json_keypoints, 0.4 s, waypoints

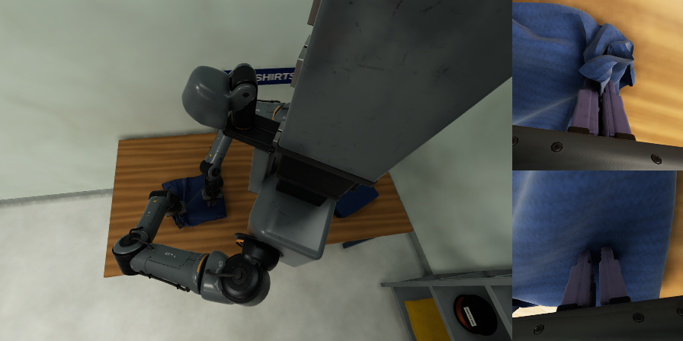R 338 -53 40, 8 19 -98, -79 -58 -18, 11. L 450 61 67, 6 -9 -99, 80 59 -1, 8. Base. Camera 55 273 1271, 10 -44 -89, -93 -37 8
{"right": {"points": [328.2, -75.1, 157.9, 350.4, -43.6, 43.2, 325.4, -61.9, 37.6]}, "left": {"points": [443.0, 70.8, 186.6, 460.9, 68.8, 67.1, 438.7, 52.4, 67.3]}, "base": [0.0, 0.0, 0.000]}

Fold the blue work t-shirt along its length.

{"right": {"points": [327.8, -75.2, 155.9, 348.5, -45.1, 40.8, 327.3, -60.5, 36.1]}, "left": {"points": [443.1, 70.9, 186.6, 460.6, 68.6, 67.2, 439.1, 52.8, 67.3]}, "base": [0.1, 0.1, 0.000]}
